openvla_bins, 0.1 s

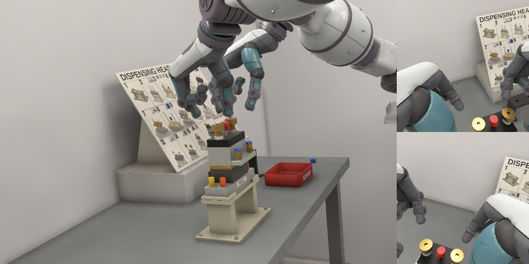R 78 -62 1062, -6 98 -17, -88 3 48, 30, tips 21 23 153, 22 93 155, 8 54 93. L 24 -45 968, 30 81 51, 87 -2 -48, 30, tips 21 -24 153, 22 -93 155, 9 -54 93. Camera 404, -11 -98 -18

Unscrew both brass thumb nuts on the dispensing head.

125 130 126 127 128 128 64 128 128 128 128 128 128 128 128 128 128 128 132 128 128 128 65 128 128 128 128 128 128 128 128 128
